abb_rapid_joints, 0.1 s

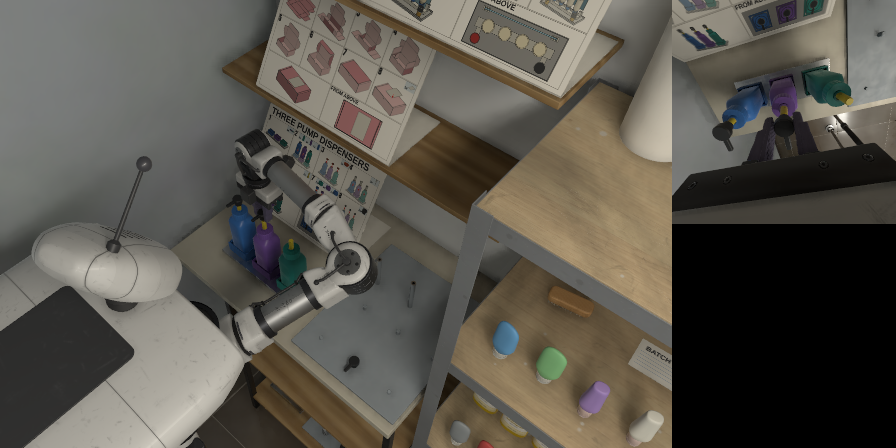R joints 31 108 -75 111 -68 96 -95, 618 204 241, 0 0 -100, -1 -100 0, 25. Torso joints 591. Base. Camera 5 -603 1423, 46 43 -78, 67 -74 -1
MoveAbsJ [31.1,108.1,-75.4,111.4,-67.6,96.5,-95.4], vmax, fine, tool0;
g_MoveTo 25.5;
Set_torso [591.2];
Set_base [0.0,0.0,0.0];

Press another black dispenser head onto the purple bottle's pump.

MoveAbsJ [31.2,108.1,-75.4,111.5,-67.6,96.5,-95.4], vmax, fine, tool0;
g_MoveTo 0.4;
